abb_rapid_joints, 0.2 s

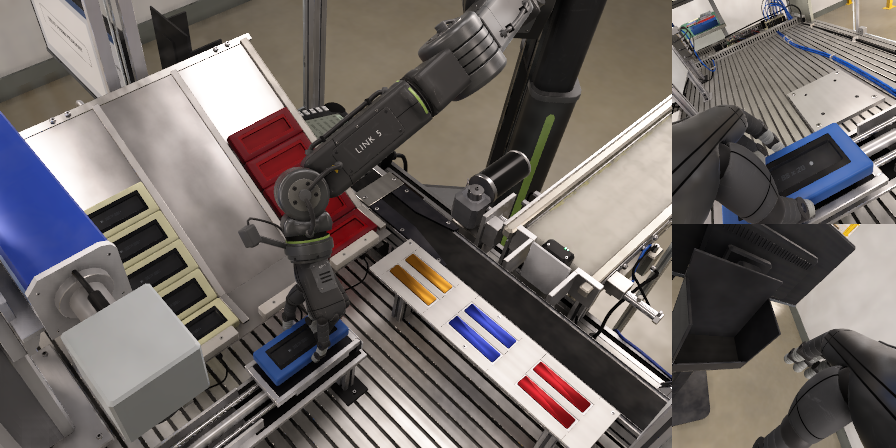R joints 109 15 -105 93 -110 72 -97, 568 22 254, 0 0 -100, 100 0 0, 81, tips 13 -10 103, 18 89 104, 3 90 105, -11 90 102, -24 88 86. L joints -48 113 2 51 89 -59 125, 377 804 190, 27 26 -93, 69 -72 0, 31, tips 13 -11 104, 12 -72 105, 5 -38 53, -8 -36 47, -18 -35 43. Torso joints 706. Camera 329 1257 965, 1 -65 -76, -100 -6 4
T_ROB_R: MoveAbsJ [108.6,14.8,-105.0,92.5,-109.7,71.8,-96.8], vmax, fine, tool0;
T_ROB_R: g_MoveTo 80.6;
T_ROB_R: Set_thumb [12.5,-10.3,103.3];
T_ROB_R: Set_index [17.8,89.0,104.3];
T_ROB_R: Set_middle [3.3,89.6,105.3];
T_ROB_R: Set_ring [-10.6,89.9,102.2];
T_ROB_R: Set_little [-23.7,87.8,85.8];
T_ROB_L: MoveAbsJ [-48.2,113.5,2.0,50.7,89.2,-59.2,125.2], vmax, fine, tool0;
T_ROB_L: g_MoveTo 31.1;
T_ROB_L: Set_thumb [12.9,-11.3,104.3];
T_ROB_L: Set_index [12.1,-72.0,104.7];
T_ROB_L: Set_middle [5.4,-38.1,52.9];
T_ROB_L: Set_ring [-8.5,-36.3,47.0];
T_ROB_L: Set_little [-18.1,-35.2,42.9];
Set_torso [705.7];

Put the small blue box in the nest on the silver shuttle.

T_ROB_L: MoveAbsJ [-49.4,113.4,2.3,50.3,89.1,-58.5,125.6], vmax, fine, tool0;
T_ROB_L: g_MoveTo 17.1;
T_ROB_L: Set_thumb [13.5,-33.8,99.8];
T_ROB_L: Set_index [15.2,-43.9,100.1];
T_ROB_L: Set_middle [5.4,-38.0,52.3];
T_ROB_L: Set_ring [-9.0,-35.8,47.1];
T_ROB_L: Set_little [-17.8,-35.3,42.9];
